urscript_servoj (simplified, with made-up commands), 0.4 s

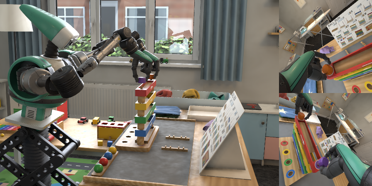R joints 104 42 -61 102 82 -87 24, 526 -95 335, 0 0 -100, 82 57 0, 18, tips 15 23 124, 15 68 125, 7 45 63, -10 43 56, -22 42 51. L joints 133 56 -99 110 81 -81 60, 536 184 314, 0 1 -100, -100 -9 0, 12, tips -4 -27 125, 34 -64 125, 7 -45 74, -10 -42 65, -21 -40 60. Torso joints 186. Base. Camera 730 -1541 549, -14 97 -19, 99 15 1
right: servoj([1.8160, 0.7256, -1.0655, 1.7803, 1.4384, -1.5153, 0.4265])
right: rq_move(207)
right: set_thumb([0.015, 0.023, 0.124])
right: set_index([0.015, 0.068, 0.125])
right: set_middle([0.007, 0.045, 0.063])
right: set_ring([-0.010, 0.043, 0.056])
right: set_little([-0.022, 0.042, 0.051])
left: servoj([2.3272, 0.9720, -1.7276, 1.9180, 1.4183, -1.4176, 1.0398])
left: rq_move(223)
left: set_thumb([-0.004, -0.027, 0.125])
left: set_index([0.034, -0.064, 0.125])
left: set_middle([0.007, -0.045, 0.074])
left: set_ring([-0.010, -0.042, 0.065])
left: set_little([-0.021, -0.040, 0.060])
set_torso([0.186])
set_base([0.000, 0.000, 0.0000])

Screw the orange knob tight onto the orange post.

right: rq_move(248)
right: set_thumb([0.016, 0.031, 0.122])
right: set_index([0.016, 0.059, 0.123])
left: servoj([2.3269, 0.9724, -1.7272, 1.9195, 1.4182, -1.4169, 1.0405])
left: rq_move(185)
left: set_thumb([0.017, -0.018, 0.124])
left: set_index([0.013, -0.074, 0.125])
left: set_middle([0.006, -0.044, 0.073])
set_base([0.000, 0.000, -0.0002])
